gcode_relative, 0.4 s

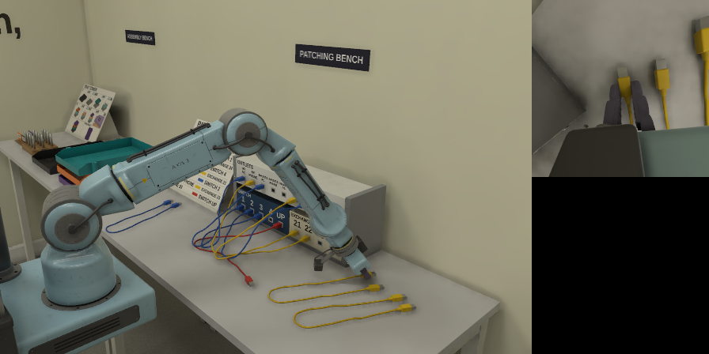R 701 -288 775, 49 -28 -83, -49 -87 0, 14. Base. Camera -250 -969 1446, 62 71 -33, 75 -66 0

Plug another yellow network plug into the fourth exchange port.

G91 G1 X-49.4 Y29.9 Z29.9 A0.0 B0.0 C0.0 S8.0
